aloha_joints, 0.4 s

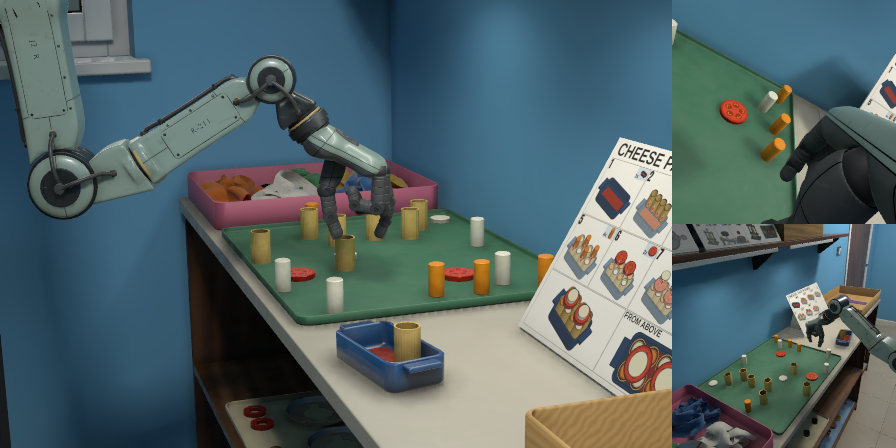R joints 40 -1 122 -4 -85 5, 439 -296 117, -1 -1 -100, 70 -72 0, 29, tips 19 23 149, 20 89 150, 8 52 90, -13 49 80. Torso joints 755. Base. Camera -686 -1455 501, 66 71 -23, 73 -68 -2
[0.697, -0.019, 2.137, -0.073, -1.475, 0.084, 0.25, 0.019, 0.023, 0.149, 0.020, 0.089, 0.150, 0.008, 0.052, 0.090, -0.013, 0.049, 0.080, 0.755, 0.000, 0.000, 0.000]

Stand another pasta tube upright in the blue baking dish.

[0.515, -0.018, 2.134, -0.079, -1.475, 0.108, 0.25, 0.019, 0.022, 0.149, 0.020, 0.089, 0.150, 0.008, 0.052, 0.090, -0.013, 0.049, 0.080, 0.755, 0.000, 0.000, 0.000]
